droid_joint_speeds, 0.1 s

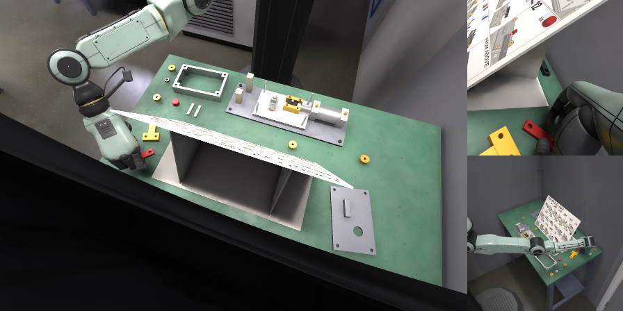R joints 25 68 25 36 -82 -73, 818 -206 831, 1 2 -100, 69 73 2, 14, tips 22 33 129, 23 80 130, 8 52 89, -13 49 80. Torso joints 474. Base. Camera 964 136 1405, -37 -14 -92, -33 94 -1

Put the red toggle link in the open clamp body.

[0.00, 0.01, -0.10, 0.01, 0.07, -0.05, 0.88, 0.000, 0.000, 0.000, 0.000, 0.000, 0.000, 0.000, 0.000, 0.000, 0.000, 0.000, 0.000, 0.001, 0.000, 0.000, 0.00]
